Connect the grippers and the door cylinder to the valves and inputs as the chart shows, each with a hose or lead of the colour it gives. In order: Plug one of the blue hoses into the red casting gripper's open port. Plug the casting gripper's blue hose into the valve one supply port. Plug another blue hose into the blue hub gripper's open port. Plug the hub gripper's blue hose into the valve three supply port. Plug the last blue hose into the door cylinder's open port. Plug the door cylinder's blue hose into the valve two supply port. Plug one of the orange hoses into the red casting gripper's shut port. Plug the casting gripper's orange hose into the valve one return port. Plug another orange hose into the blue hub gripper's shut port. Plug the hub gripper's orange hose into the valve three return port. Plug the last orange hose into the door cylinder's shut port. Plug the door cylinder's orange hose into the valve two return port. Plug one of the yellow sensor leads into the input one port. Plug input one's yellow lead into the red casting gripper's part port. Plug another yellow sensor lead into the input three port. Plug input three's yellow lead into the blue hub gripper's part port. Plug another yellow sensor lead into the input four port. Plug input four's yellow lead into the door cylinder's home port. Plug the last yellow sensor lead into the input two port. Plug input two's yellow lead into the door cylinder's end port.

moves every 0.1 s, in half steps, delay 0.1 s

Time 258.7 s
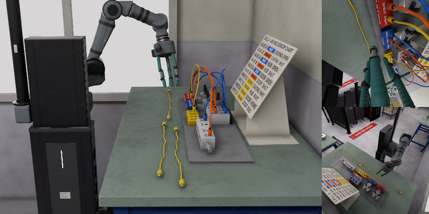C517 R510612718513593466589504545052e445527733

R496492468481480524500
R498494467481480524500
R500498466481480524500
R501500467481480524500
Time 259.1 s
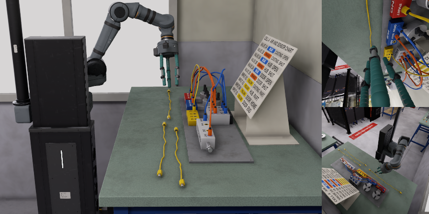C517 R510611711503588453578528557052e452529733

R502502466481480524500
R502504466479480523500
R502508469479480523500
R501512472481480524500
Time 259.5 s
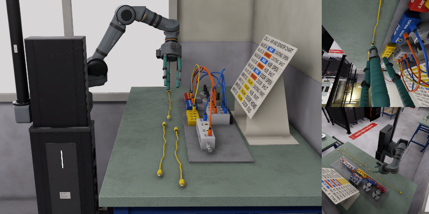C517 R510612703495580441561549562052e459533734

R500518473481480524500
R500520473481478524500
R501522477481478524500
R500524480479480523500
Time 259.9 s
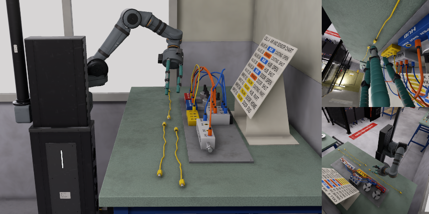C517 R510615698492571430542566562052e464536736

R499528481479480523500
R499528481482478523500
R498530484482478523500
R498532484482480523500
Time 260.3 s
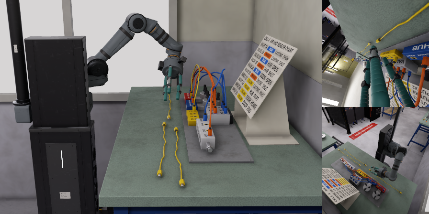C517 R510621694492558419519581556052e470542739

R497542482483482520500
R496550478486486518500
R495546479493492510500
R495536484
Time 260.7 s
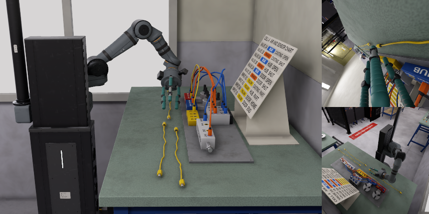C517 R509631690495547412500588547052e476550743

R496518491
hold
R500500500
hold
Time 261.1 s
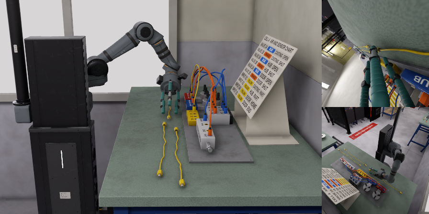C517 R508635688495547412500588547052e478552743

hold
R502506496494494499476
R504512492490490500500
R501518487
R495520484
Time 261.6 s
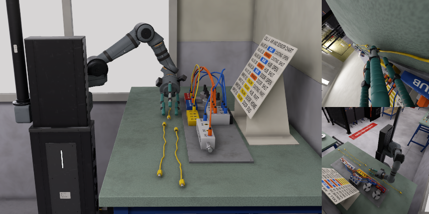C517 R509636687499543410498590543052e479554744

R491518482
R491518484
R493518483
hold
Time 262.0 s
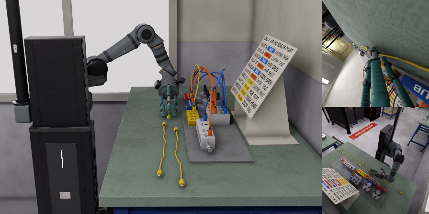C517 R508639686500544410498590544034e480555743

hold
hold
hold
hold
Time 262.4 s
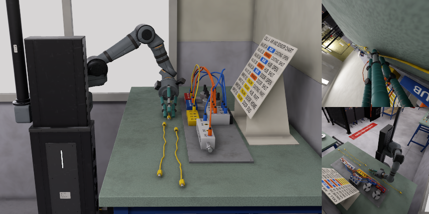C517 R508639685500544410498590543028e480555743

R496502488501502502500
R497498490504502502500
R498502491
R500506497503500500500
hold
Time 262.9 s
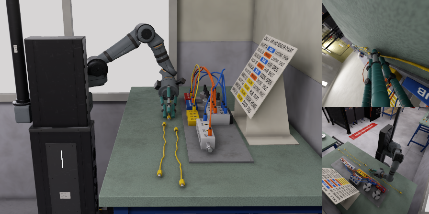C517 R507639683499545411498589545028e480554742

R501506502500500500473
hold
R501508502
hold
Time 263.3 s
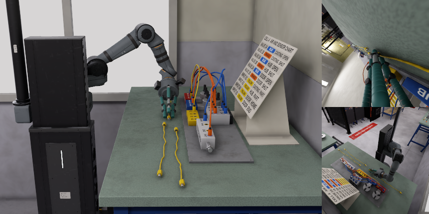C517 R507640683499545411498589545023e480555742

hold
hold
hold
hold
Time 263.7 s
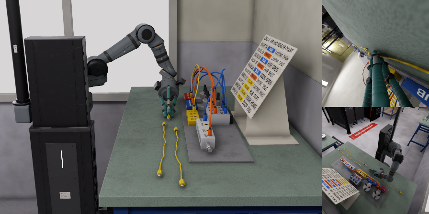C517 R507640684499545411498589545019e480555742

hold
hold
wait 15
R503482500
R505462496503500500500
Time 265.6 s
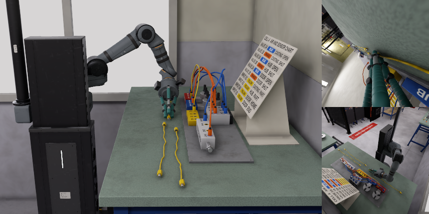C517 R507640684499545411498589545019e480555742

R510450490508508491500
R515452484513516483500
R517464485516520481500
R515476487517522480500
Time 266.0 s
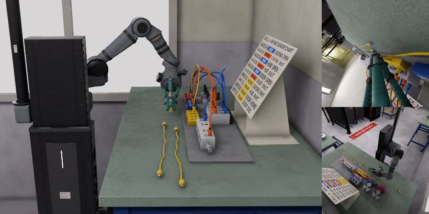C517 R510629681496552415509585552019e475547737

R512482489518522477500
R511484487519522476500
R509484488521522477500
R508484487521522477500
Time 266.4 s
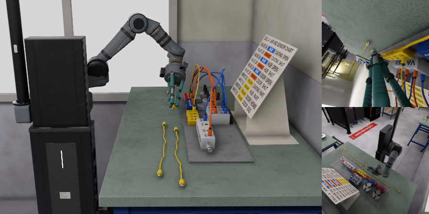C517 R513625679493565424533573560019e472541730

R509486488521522477500
R507486490519522479500
R506486488518522477500
R506486488519522476500
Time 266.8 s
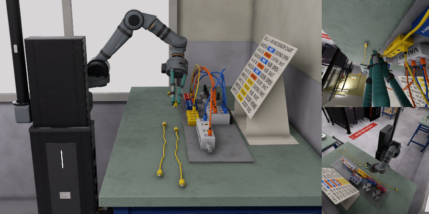C517 R514622676493577436555557562019e469537723

R505486486521522477500
R503488488521522477500
R506488488519522479500
R506488488519522479500
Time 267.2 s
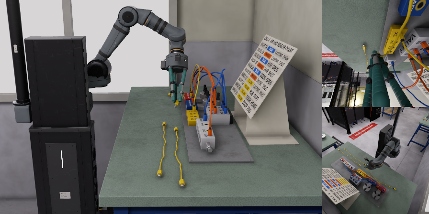C517 R516619673498587451575534556019e463532715

R506490488521522477500
R505490486519522476500
R505492489519522476500
R506494491521522477500
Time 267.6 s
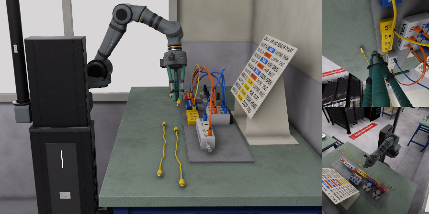C517 R517617671507593464589511545019e457529710

R507496490519522479500
R507496490519522479500
R506498491521522477500
R504498492521522477500
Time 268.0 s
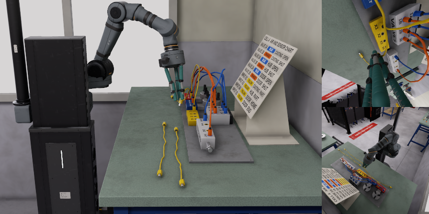C517 R518616669516595475595493531019e454527707

R505500494521522477500
R508502494519522476500
R508504494518522477500
R508506494519522479500
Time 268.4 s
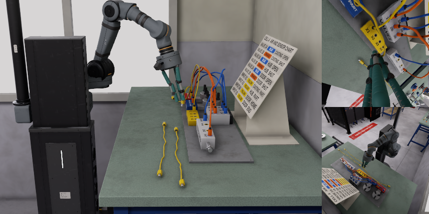C517 R520617667531594486595470509019e448525704

R512508496521520477500
R519510496521520477500
R535518497514516482500
R549526499507510490500
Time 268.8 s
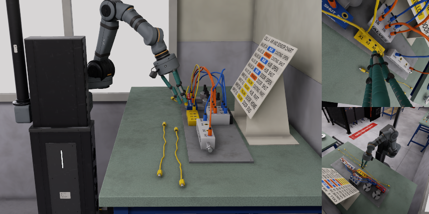C517 R525619666544590493589456490019e448525700

R548526502
R535520504502500499500
R520510503
hold
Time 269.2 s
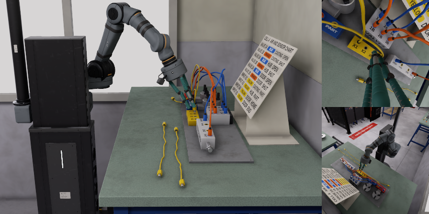C517 R533624666545589493588454488019e455528697

hold
hold
hold
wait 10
R500508500498500501500
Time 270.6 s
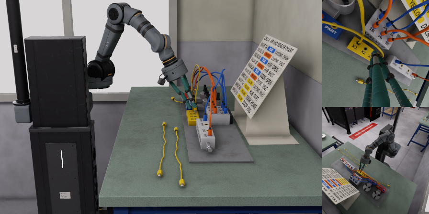C517 R533624666545589493588454488019e455528697

R500516500
R500518500498500501500
R499516498
R499518498
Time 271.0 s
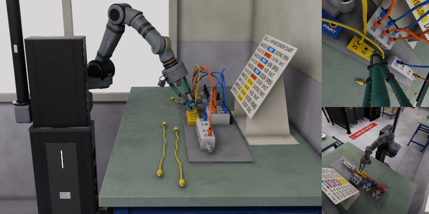C517 R533627666544589492589455489019e457529697

R500518500
R500510500
hold
hold
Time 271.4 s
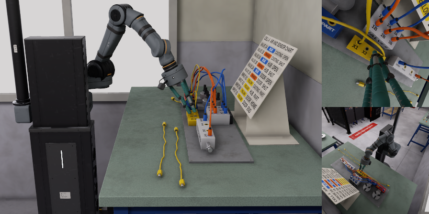C517 R532629666545589492588454489019e457529696

hold
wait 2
R500516500
R497528500
R497528500
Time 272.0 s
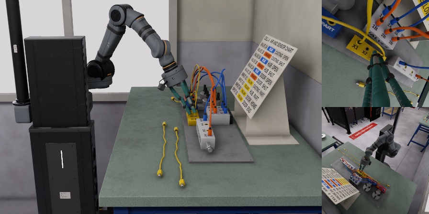C517 R532630666546588492588453489019e458530696

R497530500
R497524500
hold
hold
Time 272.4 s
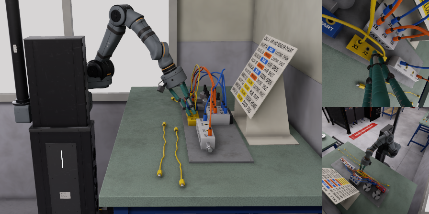C517 R532631666547588492587453489019e458530696

hold
R500514500
R500504500
R500498500
R499496498
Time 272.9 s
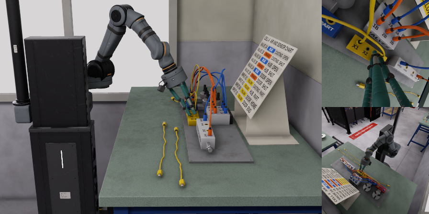C517 R532631666545589492588454489019e458530696

hold
hold
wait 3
R499498498
R500500500500500500510
